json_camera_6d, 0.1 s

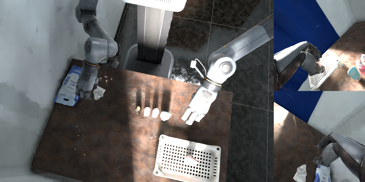R -202 2 903, -6 38 92, -45 81 -37, 36, tips 17 21 124, 26 73 125, 6 73 125, -15 73 121. L 201 88 783, -11 55 83, 45 -71 53, 30, tips 17 -23 123, 26 -70 124, 6 -70 125, -13 -40 66. Camera 1019, 0 -34 -94
{"right": {"position": [-0.202, 0.002, 0.903], "rotation": [0.890, 0.440, -0.122, -0.452, 0.812, -0.368], "gripper": 0.036, "thumb": [0.017, 0.021, 0.124], "index": [0.026, 0.073, 0.125], "middle": [0.006, 0.073, 0.125], "ring": [-0.015, 0.073, 0.121]}, "left": {"position": [0.201, 0.088, 0.783], "rotation": [-0.884, -0.438, 0.166, 0.454, -0.714, 0.532], "gripper": 0.030, "thumb": [0.017, -0.023, 0.123], "index": [0.026, -0.070, 0.124], "middle": [0.006, -0.070, 0.125], "ring": [-0.013, -0.040, 0.066]}}

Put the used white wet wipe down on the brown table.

{"done": true}
